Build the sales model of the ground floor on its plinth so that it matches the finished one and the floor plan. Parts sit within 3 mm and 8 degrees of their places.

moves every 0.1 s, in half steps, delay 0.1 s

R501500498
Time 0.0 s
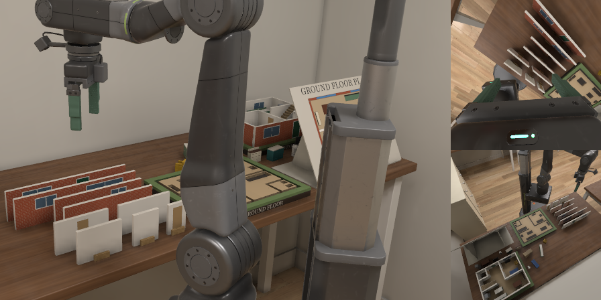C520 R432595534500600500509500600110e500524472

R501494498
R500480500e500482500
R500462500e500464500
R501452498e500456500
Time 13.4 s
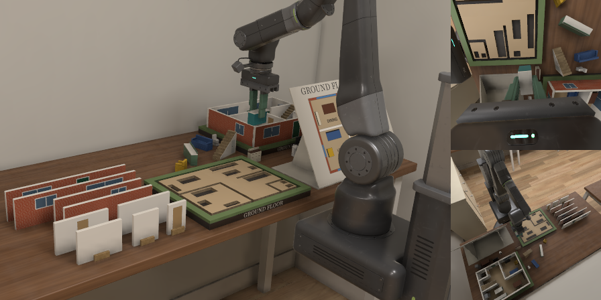C520 R531624650500600500432500574026e574514586

R458578427498504501500
R457574430498504501500
R457568437500504500500
R465556451501504502500
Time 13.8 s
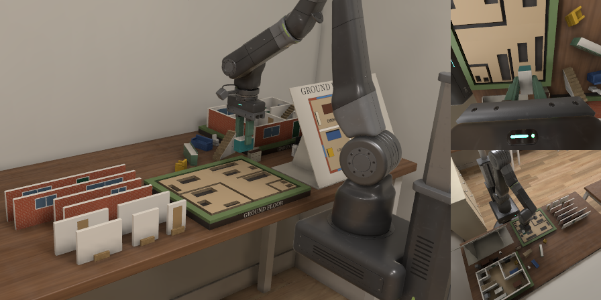C520 R521641635501600500435501576026e564516586

R477542467
R491526484
R498514494
R500508497
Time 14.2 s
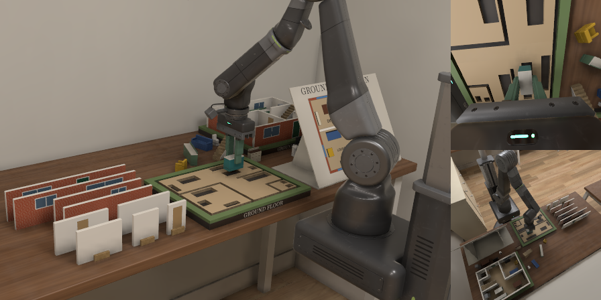C520 R516651627500600501436500577026e556519587

R502506499
hold
hold
hold
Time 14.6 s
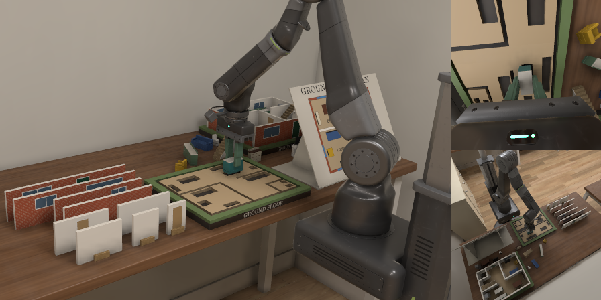C520 R515652627500600500436500577026e555520587

hold
hold
R501500502
hold
hold
R502498499
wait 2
R498500501
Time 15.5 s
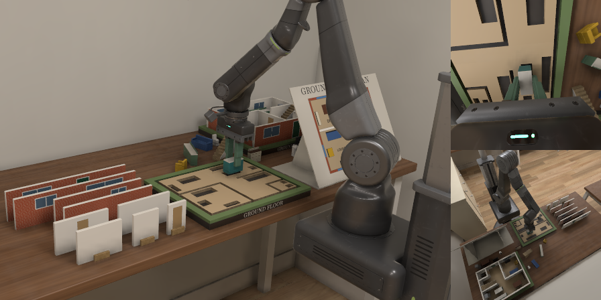C520 R515652628500600500436500577026e555520588

R497500502500502500500
R497500502
R498502501
R500506500
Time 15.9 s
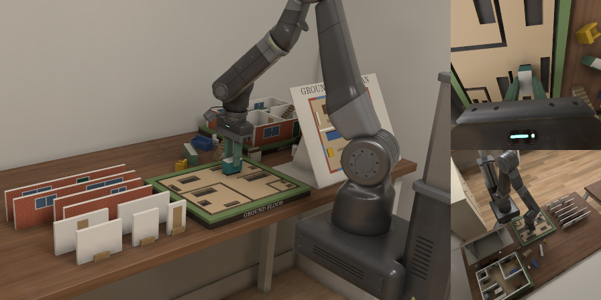C520 R515653628500600500437500577026e554520588

R500508500
R502508499
R502508499
R502510499
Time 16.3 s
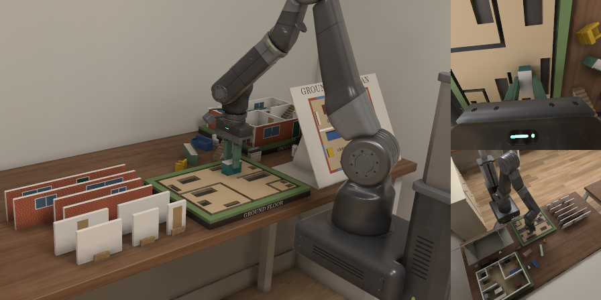C520 R514654628500600500437500577026e553521589

R502508499
R503504500
hold
hold
